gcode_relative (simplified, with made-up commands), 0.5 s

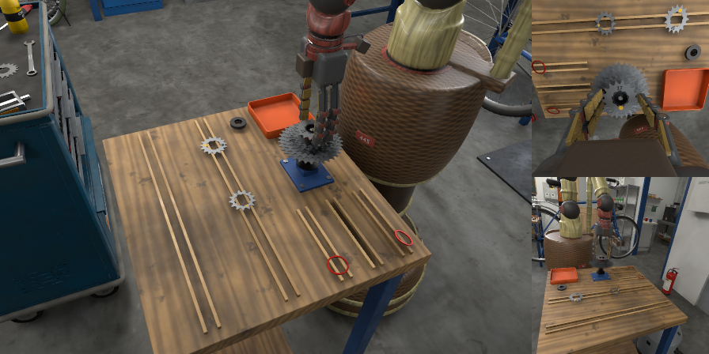R 440 -7 146, 0 0 -100, -37 -93 0, 72. Base. Camera 1000 391 668, -51 -48 -71, -71 71 3

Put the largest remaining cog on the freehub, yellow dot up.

G91 G1 X-0.5 Y-0.5 Z-7.8 A0.0 B0.0 C0.0 S65.6
